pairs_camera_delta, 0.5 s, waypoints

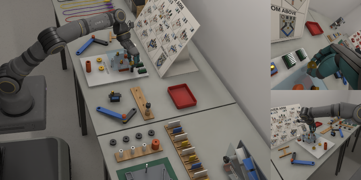R -13 -123 1639, -3 71 71, 60 58 -55, 19, tips 13 22 104, 18 53 106, 3 53 105. Camera 1134, 4 -71 -71

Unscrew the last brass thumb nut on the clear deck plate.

position x=+0 y=-1 z=+0 rotation rx=+0.6 ry=-12.9 rz=-13.0 grip=-15 thumb thumb_x=+0 thumb_y=+12 thumb_z=-3 index index_x=-1 index_y=-10 index_z=-3 middle middle_x=+0 middle_y=-3 middle_z=-1
